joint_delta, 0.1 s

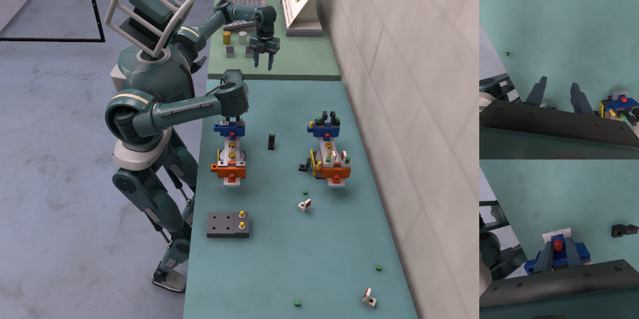R joints 108 -9 -106 104 -75 67 4, 270 113 92, -1 0 -100, 97 24 -1, 24. L joints 99 79 -75 123 -76 108 -54, 337 337 230, 1 0 -100, 98 -17 1, 47. Torso joints 405. Base. Camera 581 -1073 1110, -16 69 -70, 97 24 2

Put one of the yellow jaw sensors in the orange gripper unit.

R511505516501514513496506 L500500501500500501546500 B500500500
